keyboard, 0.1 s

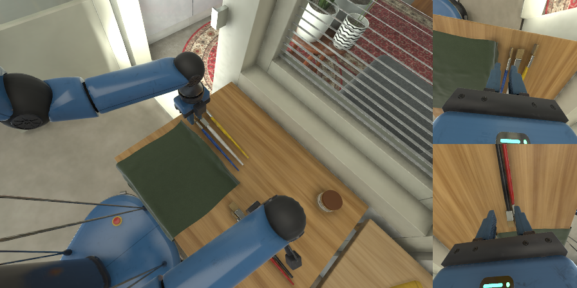R 165 608 62, 5 100 6, -76 8 -65, 40. L -15 609 389, 6 100 5, 76 -8 65, 21. Base. Camera 679, 9 90 43, 100 -9 0

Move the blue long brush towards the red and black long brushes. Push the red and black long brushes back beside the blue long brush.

R> d3 f5 s7 k1 j1 L> d4 f3 w2 j1 z5
